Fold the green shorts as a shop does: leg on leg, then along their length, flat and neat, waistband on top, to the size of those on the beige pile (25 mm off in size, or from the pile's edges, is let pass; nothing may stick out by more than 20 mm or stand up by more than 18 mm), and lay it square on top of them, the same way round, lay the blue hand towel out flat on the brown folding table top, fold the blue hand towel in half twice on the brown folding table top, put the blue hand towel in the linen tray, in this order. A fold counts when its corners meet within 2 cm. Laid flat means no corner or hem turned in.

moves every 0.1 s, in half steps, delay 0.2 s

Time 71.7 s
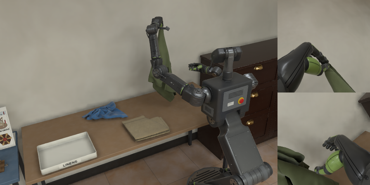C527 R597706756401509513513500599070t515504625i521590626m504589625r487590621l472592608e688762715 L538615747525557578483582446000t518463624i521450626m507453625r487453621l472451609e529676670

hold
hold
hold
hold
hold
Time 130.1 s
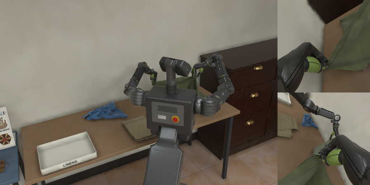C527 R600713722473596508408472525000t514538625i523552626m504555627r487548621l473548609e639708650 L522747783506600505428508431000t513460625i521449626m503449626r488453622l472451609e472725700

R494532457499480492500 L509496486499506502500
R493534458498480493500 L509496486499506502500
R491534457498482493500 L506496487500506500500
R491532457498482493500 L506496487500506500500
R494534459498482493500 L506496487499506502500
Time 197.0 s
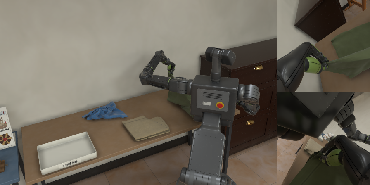C527 R595749679443578476428438470000t515539625i522554627m501551627r487547622l472549609e697759667 L559728780500600500413500451000t514462625i522450626m505449626r487453622l472451609e503704708

hold
hold
hold
hold
hold
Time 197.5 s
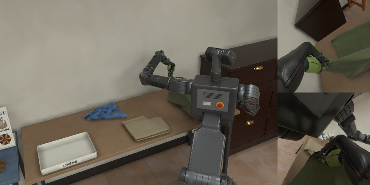C527 R595749679443578476428438470000t515539625i522554627m501551627r487547622l472549609e697759667 L559728780500600500413500451000t514462625i522450626m505449626r487453622l472451609e503704708

hold
hold
hold
hold
R510496500 L508488499
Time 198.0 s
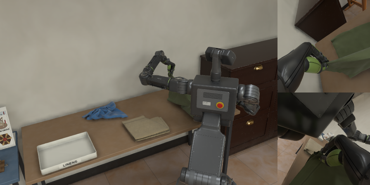C527 R595749679443578476428438470000t515539625i522554627m501551627r487547622l472549609e697759667 L559728780500600500413500451000t514462625i522450626m505449626r487453622l472451609e503704708

R520496504499500502500 L517480504499500502500
R531496510496500505500 L525474507
R538498513498500506500 L531474510499500504500
R538500513498500506500 L537476512499500504500
R537502512497500507500 L540484514499500504500
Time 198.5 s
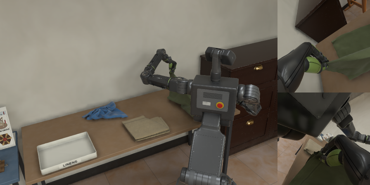C527 R600749681441577475429436471000t515539625i522554627m501551627r487547622l472549609e699759666 L563724781499600499413499451000t514462625i522450626m505449626r487453622l472451609e506704712

R538504510498500506500 L546494517498500506500e537492537
R538508510499500504500e511506480 L550504520495500509500
R535512511499500504500 L555514521495500509500
R532518511496500505500 L553526520495500509500
R530516511496500505500 L552530522497500507500
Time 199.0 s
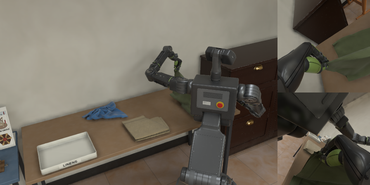C527 R610750685436573474433431472000t515539625i522554627m501551627r487547622l472549609e704760660 L575723787493600496413492451000t514462625i522450626m505449626r487453622l472451609e515703722

R528520510 L550534520497500507500
R528520510500500503500 L549534519497500507500e544500528
R528520507499500504500 L549534516497500507500
R528522507 L546534514497500507500
R528524507499500502500 L544540513498500506500
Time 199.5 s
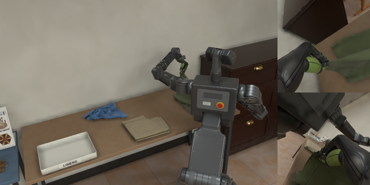C527 R618756689434570473436428474000t515539625i522554627m501551627r487547622l472549609e706762656 L589733793486599492414483452000t514462625i522450626m505449626r487453622l472451609e528704730

R526524509 L543548514498500506500
R526526509499500502500 L540552514498500506500
R525526507 L538550513498500506500
R523526503500498503500 L538548510498500506500
R520528504 L538550510498500506500
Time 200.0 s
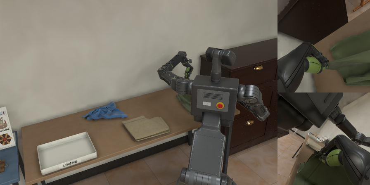C527 R625763692432568472437427475000t515539625i522554627m501551627r487547622l472549609e708763653 L600746797480597488415477452000t514462625i522450626m505449626r487453622l472451609e540707736

R519530505499500502500 L535554511498500506500
R515528504 L532552511498500506500
R513526503 L529548508498500506500
R513524503 L528546507499500504500
R514524501 L528542507499500504500
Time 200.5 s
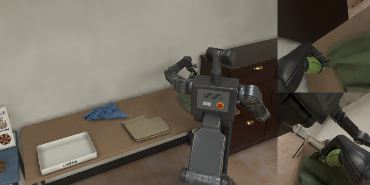C527 R630771693431567471438425475000t515539625i522554627m501551627r487547622l472549609e709764651 L609761800474595485417470453000t514462625i522450626m505449626r487453622l472451609e553712739

R513522500 L526542509499500504500
R512522502 L525542510499502504500
R512522502 L522540508
R509520502 L519534505499500502500
R506516499 L512526504500498503500
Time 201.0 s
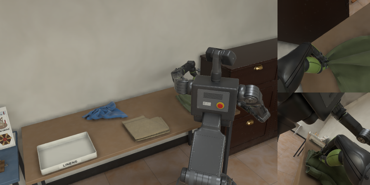C527 R633778695431567471438425475000t515539625i522554627m501551627r487547622l472549609e708764650 L616774803470594483418466454000t514462625i522450626m505449626r487453622l472451609e567716739

R504510498 L506518502500500503500
R503506497 L501508498
hold
L500498497
hold
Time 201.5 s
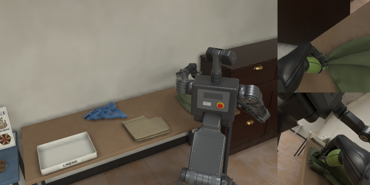C527 R634781695431567471438425475000t515539625i522554627m501551627r487547622l472549609e708765650 L619779805469593483418464454000t514462625i522450626m505449626r487453622l472451609e577718739

hold
R501498498
hold
R500500500 L500500497501500498500
R502504501 L499506494503500497500
R502504501 L499508494503500497500
R502504501 L500508497503500497500
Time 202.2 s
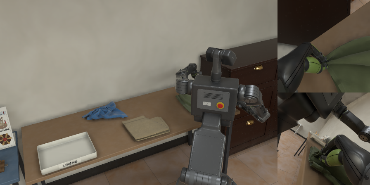C527 R635781695431567472438426475000t515539625i522554627m501551627r487547622l472549609e708765650 L619780805470594483418465454000t514462625i522450626m505449626r487453622l472451609e577718738

R503504500 L504508498502500494500e503500500
R503504500 L504508498
hold
hold
hold
